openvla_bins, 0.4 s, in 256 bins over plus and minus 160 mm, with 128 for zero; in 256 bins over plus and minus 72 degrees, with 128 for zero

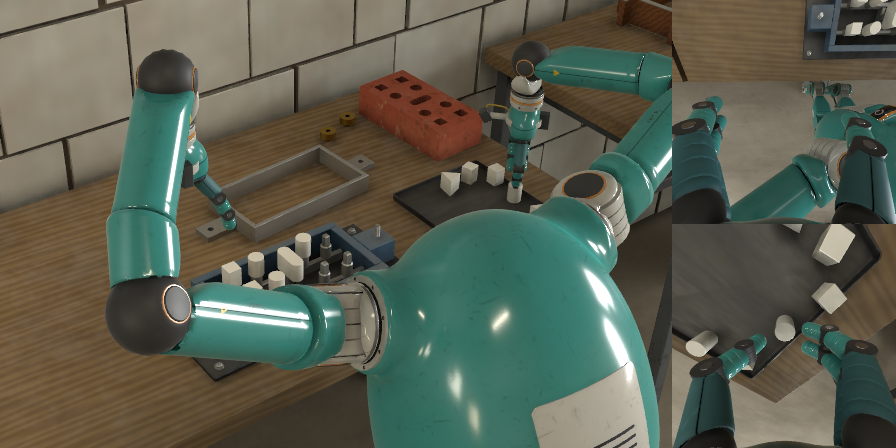R 343 -99 2128, -2 82 58, 15 -57 81, 39, tips 0 -29 145, 12 28 147, -12 28 146. L -208 17 1484, -2 82 58, 84 -30 45, 126, tips 0 75 145, 12 -74 147, -12 -74 147. Base. Camera 2059, 2 -82 -58

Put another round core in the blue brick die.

130 138 135 128 128 128 80 128 128 128 128 128 128 128 128 128 128 128 128 128 128 128 255 128 128 128 128 128 128 128 128 128 128 128 128
